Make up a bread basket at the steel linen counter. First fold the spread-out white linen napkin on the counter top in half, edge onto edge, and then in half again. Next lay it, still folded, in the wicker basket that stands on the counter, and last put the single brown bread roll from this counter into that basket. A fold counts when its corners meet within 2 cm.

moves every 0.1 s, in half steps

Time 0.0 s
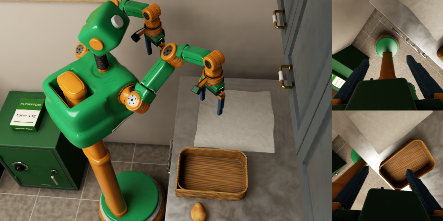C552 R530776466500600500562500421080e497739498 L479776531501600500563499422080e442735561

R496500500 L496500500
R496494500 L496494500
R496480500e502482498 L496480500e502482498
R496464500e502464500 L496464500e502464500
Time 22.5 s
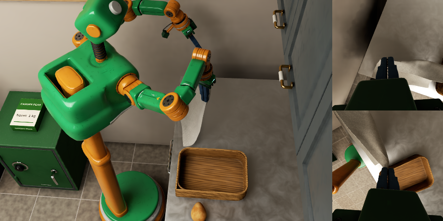C552 R527783478507600501579495439001e496732434 L528783550550587496530478407002e450740569

R566556499498500504500 L564556499492500466500
R572558497500500504500 L568558499494502466500
R572560499500500504500 L568560499494502466500
R566560499500500502500 L562560499494500468500
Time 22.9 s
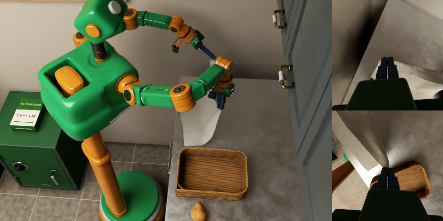C552 R541794478501600500580499440001e503733443 L541794550567574492524468408002e452753570

R552562500500500502500 L550560498495500472500
R526568501 L522568499499500482500
R500570500 L494570500502500494500
R472550499496500500500 L468552499503500512500
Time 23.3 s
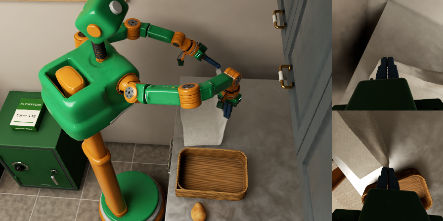C552 R548811478499600499580500440001e508737448 L548811550575566492520465409002e452764568

R450528500492500506500 L450528500505500528500
R440518501490500508500 L440518501504500536500e506478494
R440518499488500507500 L438518501502500538500e508478490
R442522499488500507500 L438524499502500538500e509484486
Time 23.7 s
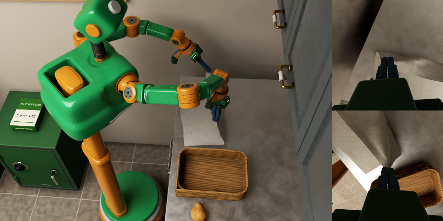C552 R536816478496599490580497440001e508736448 L536816550556583493528474408002e453761568

R440530501490500508500 L440530499502502536500
R438542499490500506500 L438542499502502534500
R436554499490500502500 L432552499500500532500
R434560501492500500500 L432560501501500530500
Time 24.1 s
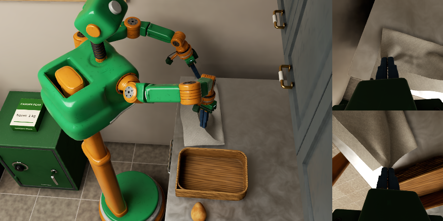C552 R523826478494598482580493440001e509736451 L523826550534594494533482407002e453762567

R438558501494500500500 L438558501503500526500
R460536500496500502500 L458536500501500518500
L482512499
hold
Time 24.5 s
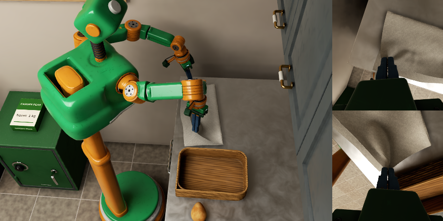C552 R517833478494598479580492440001e511738456 L517833550524597494535486407002e453765566

hold
R496500500
hold
L494498502
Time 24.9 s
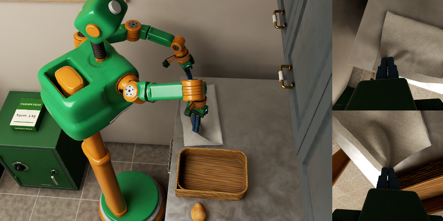C552 R517833478494598479580493440001e511738456 L517833550524597494535486407002e453765566

L494498502
hold
hold
R484518495502500502500 L488516495508500498500
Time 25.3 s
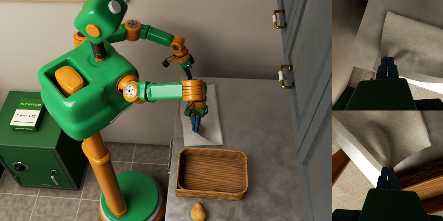C552 R516833478493598479580493440001e511738456 L516833550524597495535487407002e453765566

R470534493502500506500 L480532491514498497500
R464540490504502508500 L478536489516498497500
R466540490504502508500 L478536491516498499500
R474536493502500506500 L482536493512498499500
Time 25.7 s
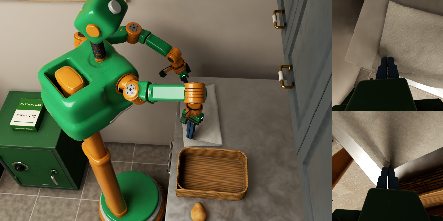C552 R510843476487597481580499440001e513743456 L513842548526596508536498407002e453768565

R484534497502500504500 L486532495508500500500
R490532502 L492532498
R494528502e510502551 L496528502
R498516500e506488548 L496516502
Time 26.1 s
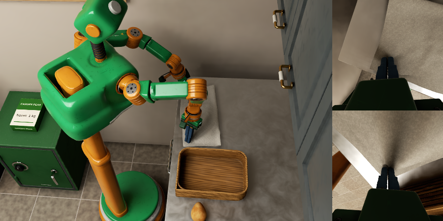C552 R508849476486597481580500440001e515746462 L512848547526596510536500407002e453772562

hold
hold
hold
hold
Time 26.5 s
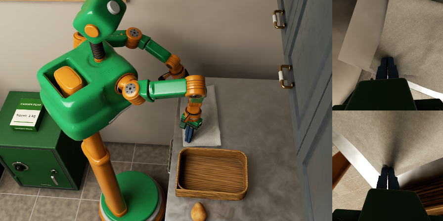C552 R508849476486597482580500440001e515745464 L511848547526596510536500407002e453772562

R498504496500500500530 L498502504500500500530e500494502
R498504494 L496502510
R498504492 L493502512
R498504490 L493500512
